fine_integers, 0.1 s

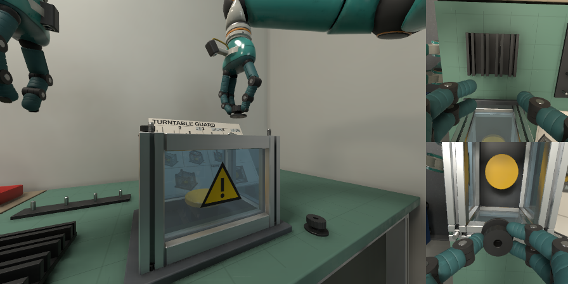R 490 -183 257, 1 0 -100, 97 26 1, 23, tips 0 -21 145, 12 18 146, -12 19 146. L 448 172 237, 0 0 -100, 99 13 0, 43, tips 0 31 145, 12 -30 146, -12 -30 146. Base. Head -17 0. Camera 187 -27 174, 96 -30 0, -30 -96 0
48982,-18290,25683,19127,24830,25,2280,0,-2119,14490,1151,1818,14628,-1152,1923,14624,44778,17181,23706,-20669,-23649,60,4337,0,3063,14525,1151,-2987,14611,-1152,-2981,14634,0,0,0,-2998,-1

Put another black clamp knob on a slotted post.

47185,-15039,25822,17133,26278,102,831,0,-959,14066,1152,943,14296,-1151,1035,14300,44771,17186,23706,-20673,-23651,62,4361,0,3130,14509,1152,-2917,14598,-1151,-2913,14623,-10,-2,-2,-2970,-3
